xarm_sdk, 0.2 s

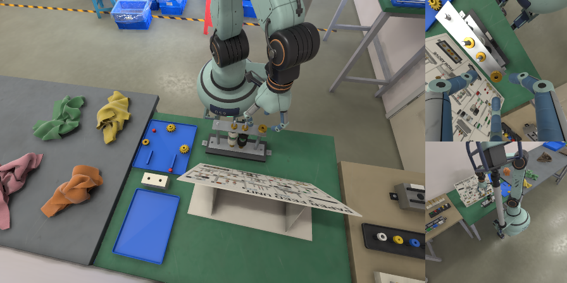R 257 156 978, 0 0 -100, -39 92 0, 60, tips 0 -46 147, 30 17 147, -30 17 147. Base. Camera 626 71 1484, -47 -11 -88, -18 98 -3
arm.set_servo_cartesian([257.3, 155.7, 978.1, -180.0, 0.0, -157.4])
arm.set_gripper_position(359)
arm.move_thumb(0.0, -45.5, 146.8)
arm.move_index(29.5, 17.0, 146.8)
arm.move_middle(-29.9, 17.1, 146.9)
base.move(0.0, 0.0, 0.0)

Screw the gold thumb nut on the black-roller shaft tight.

arm.set_gripper_position(263)
arm.move_thumb(0.0, -33.5, 146.8)
arm.move_index(24.5, 14.0, 146.8)
arm.move_middle(-24.9, 14.1, 146.9)
base.move(0.1, -0.1, 0.0)
